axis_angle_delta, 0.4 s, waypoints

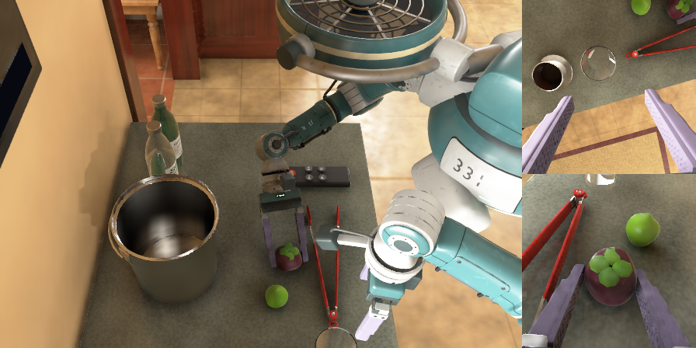R 269 -232 24, 45 66 -61, 83 -56 0, 54. L 350 -18 248, -2 -10 -99, -82 -57 7, 80. Camera 703 122 946, -46 -46 -76, -71 71 0

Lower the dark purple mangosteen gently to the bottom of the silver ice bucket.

right position: 0.0 0.0 2.1; gripper: 4.8
left position: 0.0 0.0 0.0
